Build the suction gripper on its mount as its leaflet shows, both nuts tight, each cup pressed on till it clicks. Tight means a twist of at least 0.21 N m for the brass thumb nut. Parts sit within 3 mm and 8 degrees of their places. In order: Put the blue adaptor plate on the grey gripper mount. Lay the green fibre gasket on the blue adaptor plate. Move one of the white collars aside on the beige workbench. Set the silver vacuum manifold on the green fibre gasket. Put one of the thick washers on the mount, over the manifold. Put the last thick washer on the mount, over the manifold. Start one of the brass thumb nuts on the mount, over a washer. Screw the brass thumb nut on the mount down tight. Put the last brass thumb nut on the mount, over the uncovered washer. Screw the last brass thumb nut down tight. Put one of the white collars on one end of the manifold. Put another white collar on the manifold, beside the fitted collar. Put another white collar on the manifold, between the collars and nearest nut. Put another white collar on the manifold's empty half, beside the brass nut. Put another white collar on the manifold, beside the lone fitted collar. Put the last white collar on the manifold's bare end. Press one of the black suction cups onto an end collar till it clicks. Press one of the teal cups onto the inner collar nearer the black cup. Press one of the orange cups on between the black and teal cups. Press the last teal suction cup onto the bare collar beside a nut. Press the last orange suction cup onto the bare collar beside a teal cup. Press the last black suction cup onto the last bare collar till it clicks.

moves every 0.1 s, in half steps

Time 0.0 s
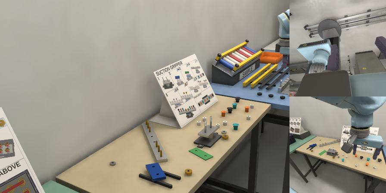C520 R651606616500600500558500582072e675539540

R500500500500500500487
R492504494500496500500
R476510484500488500500
R454518470500478500500
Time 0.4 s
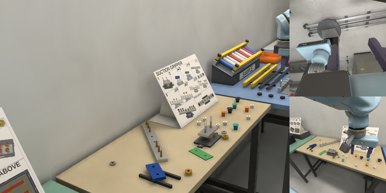C520 R649607615500600500554500584059e675539539

R435528460500468500500
R425534451500460500500
R417536444500458500500
R414536441500458500500
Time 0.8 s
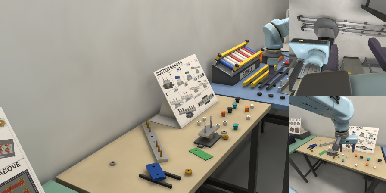C520 R630615603500600500525500597059e672539537

R410536442500456500500
R411536444500456500500
R410538445500456500500
R411538447500458500500
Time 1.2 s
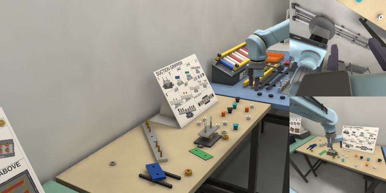C520 R611624590501600500491500600059e666540538

R410540445498456501500
R411538444500456503500
R413534443501456502500
R411534441500456500500
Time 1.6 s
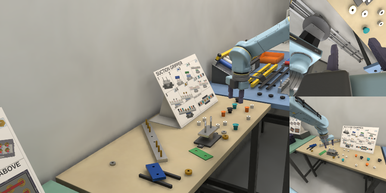C520 R594631579500600500462500593059e656543541

R412534445500456500500
R411536447498456501500
R411536447498458501500
R412538445501456502500
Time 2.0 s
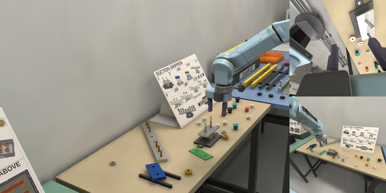C520 R574639567501600499434501575059e642549545

R417536444501456502500
R417536444500458500500
R411540447500458500500
R410540445498456501500
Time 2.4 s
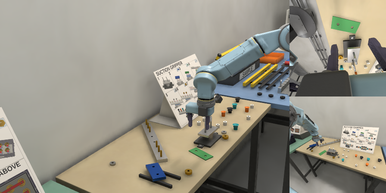C520 R552648554501600500411501545059e627559546

R411536444498456501500
R410536442501456502500
R411536441501456502500
R413536443500456500500
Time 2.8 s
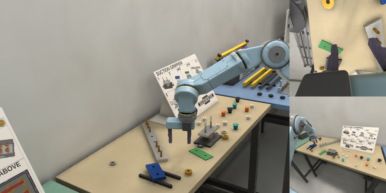C520 R533656541500600500401500513059e610572543

R410538445500456500500
R415536449500460500500
R422532451500462503500
R437526459500468503500
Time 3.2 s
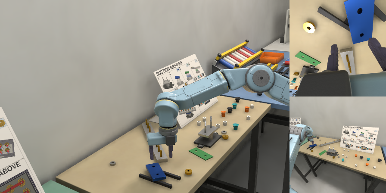C520 R515663529500600500402500483059e595591536

R454518470500476500500
R473510483500486500500
R489504493
hold
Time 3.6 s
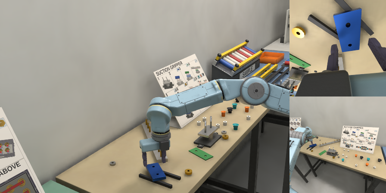C520 R510665526500600500403500474059e590601532

hold
R500502500
R501512502
R503524503
